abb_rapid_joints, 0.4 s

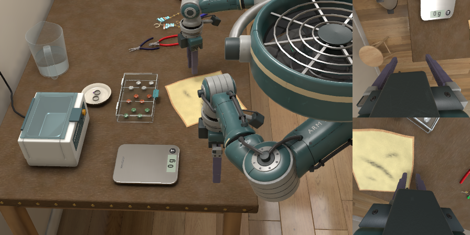R joints 35 36 -30 52 46 -78 -26, 367 -356 48, 0 0 -100, 40 -92 0, 24. L joints 66 40 -83 115 70 -90 73, 290 129 175, 0 0 -100, 0 -100 0, 80. Torso joints 670. Camera 304 817 1046, 7 -69 -72, -100 -6 -4
T_ROB_R: MoveAbsJ [35.4,35.9,-30.1,51.9,46.0,-78.5,-26.1], vmax, fine, tool0;
T_ROB_R: g_MoveTo 23.5;
T_ROB_L: MoveAbsJ [66.4,40.3,-83.0,114.8,70.3,-89.8,73.4], vmax, fine, tool0;
T_ROB_L: g_MoveTo 80.0;
Set_torso [669.7];

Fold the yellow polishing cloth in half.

T_ROB_R: MoveAbsJ [35.0,36.7,-29.4,54.4,45.9,-80.2,-25.3], vmax, fine, tool0;
T_ROB_L: MoveAbsJ [67.2,40.4,-82.3,115.4,71.4,-90.8,73.7], vmax, fine, tool0;
Set_torso [647.8];
